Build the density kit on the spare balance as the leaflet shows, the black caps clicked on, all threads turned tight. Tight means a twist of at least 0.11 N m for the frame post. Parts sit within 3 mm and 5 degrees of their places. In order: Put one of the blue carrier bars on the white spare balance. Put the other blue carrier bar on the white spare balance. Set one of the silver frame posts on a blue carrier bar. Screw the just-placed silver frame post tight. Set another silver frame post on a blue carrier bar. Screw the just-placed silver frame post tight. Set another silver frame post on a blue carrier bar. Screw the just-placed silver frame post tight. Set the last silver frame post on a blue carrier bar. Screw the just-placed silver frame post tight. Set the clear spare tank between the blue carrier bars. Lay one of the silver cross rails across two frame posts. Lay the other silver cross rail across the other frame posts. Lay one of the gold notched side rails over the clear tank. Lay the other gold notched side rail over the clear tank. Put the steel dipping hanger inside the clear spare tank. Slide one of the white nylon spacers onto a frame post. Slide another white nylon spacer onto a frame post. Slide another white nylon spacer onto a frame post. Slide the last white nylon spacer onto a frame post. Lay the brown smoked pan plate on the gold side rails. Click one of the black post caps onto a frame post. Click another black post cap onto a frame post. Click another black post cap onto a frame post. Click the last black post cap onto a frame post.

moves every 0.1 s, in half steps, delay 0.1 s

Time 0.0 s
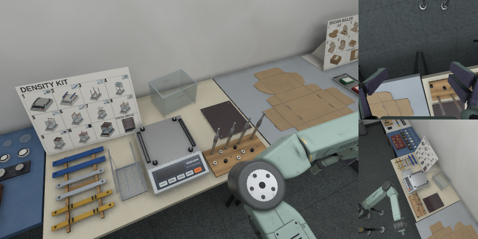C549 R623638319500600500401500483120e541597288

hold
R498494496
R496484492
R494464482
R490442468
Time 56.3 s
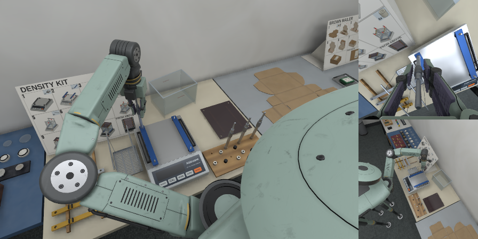C549 R461634374499600500600501509023e447591287

R500500500500388500500e500500500
R500500500500390500500e501498498
R500500500500388500500e500500500
R500500500500390500500e500498500
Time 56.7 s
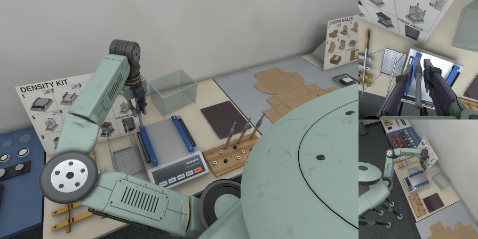C549 R461634374500600500567500574023e447591287

R500500500500390500500e497506500
R500500500500388500500e501498498
R500500500500386500500e499504502
R500500500500390500500e501496498
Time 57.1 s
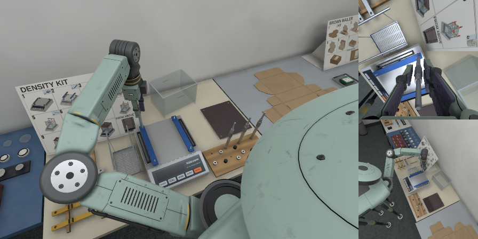C549 R461634374500600500489500599023e447591287

R500502500500396500500
R500500500500434500500
R500498500500476500500
hold
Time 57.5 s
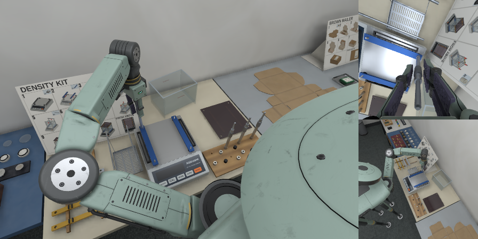C549 R461634374500600500428500570023e449588286

hold
R500500500500502500484
hold
R500500500500500500500
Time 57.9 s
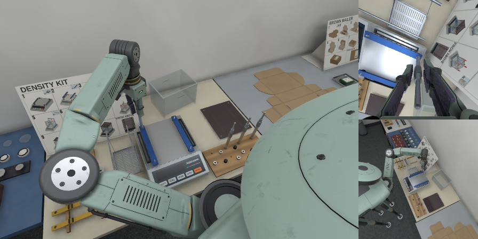C549 R461634374500600500427500568021e449588286

R500500500
hold
hold
R500500500500508500500
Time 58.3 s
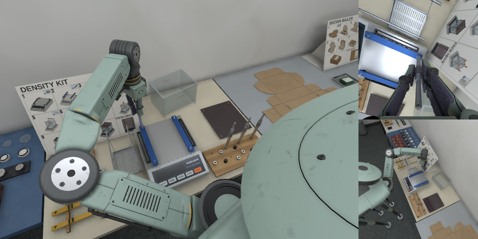C549 R461634374500600500427500568014e449588286

R500500500500546500500
R499500502500588500500
R499500502500606500500e481542513
R500500500500608500500
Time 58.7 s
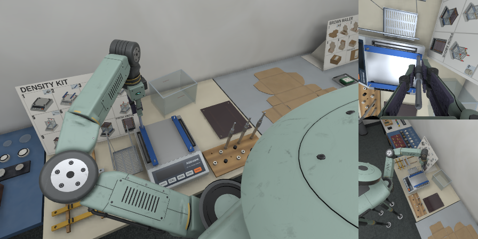C549 R461634374500600500464500593013e446593288

R500500500500610500500
R500500500501610498500
R500500500500612497500e496514505
R500500500500610500500
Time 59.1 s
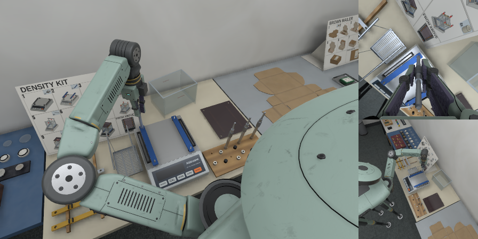C549 R461634374500600500546500589013e444599290

R500500500500610500500e500500500
R500500500500612500500e502496501
R500500500500610500500e499504502
R500500500500612500500e500500500
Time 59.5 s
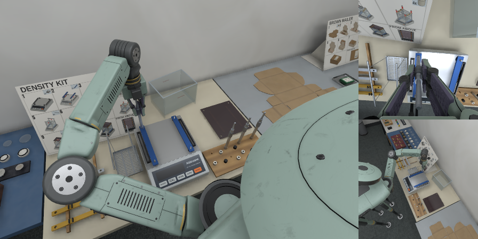C549 R461634374500600500593500537013e444599290

R501500498500610500500
R501500498500610500500e501496498
R500500500498610499500e503494500
R500500500500610500500e503492500
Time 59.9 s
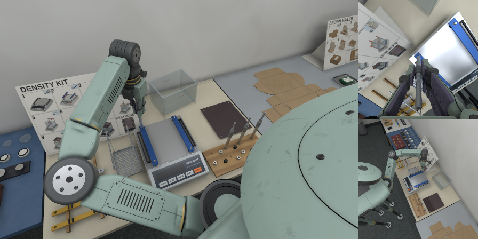C549 R461634374500600500589500455013e444600290

R500500500500612500500
R500498500500610500500e500498500
R498498499500610500500e501494498
R498498499500610500500e499504502
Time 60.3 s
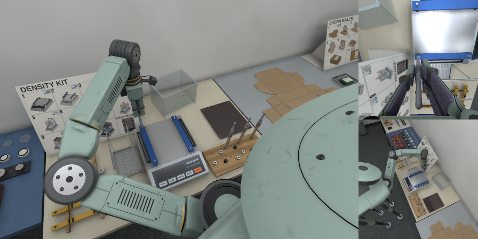C549 R461634375500600500516500401013e444599290

R498498499499610502500e502498501
R498498499499610502500
R498498499500612500500e501496498
R498498499500606500500e501494498
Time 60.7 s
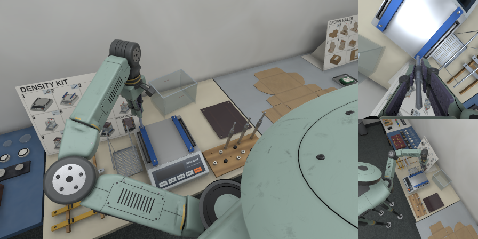C549 R462634374500600500438500422014e444600290

R498500499500576500500
R498500499500546500500
R498500499499520502500
R498500499499508502500
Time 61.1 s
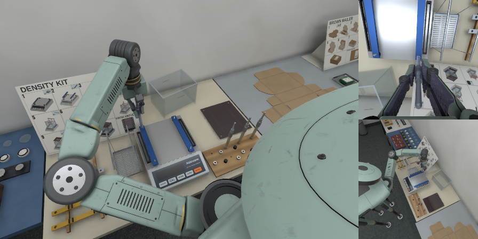C549 R462634374500600500408500460013e444601291

R498500499500508500500
R498500499500514500500
R498500499500518500500
R498500499500518500500
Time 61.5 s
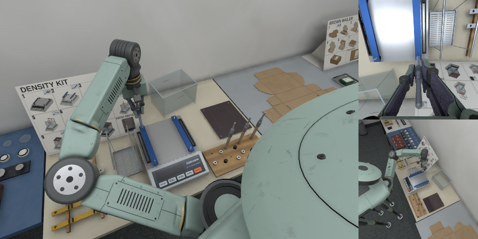C549 R462634374500600500405500468013e443602291

hold
hold
hold
R498500499500500500520
